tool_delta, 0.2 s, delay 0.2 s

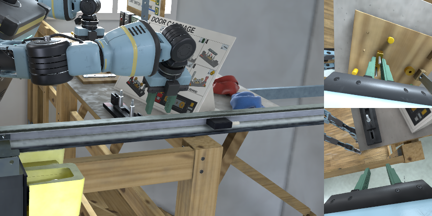R 27 448 1358, -15 93 34, 91 0 41, 45. L -259 513 2144, 0 100 0, 89 0 45, 15. Base. Camera 555, 2 31 95, 100 -8 0

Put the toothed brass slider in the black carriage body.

R500500500 L475498449500500501485 B500500500
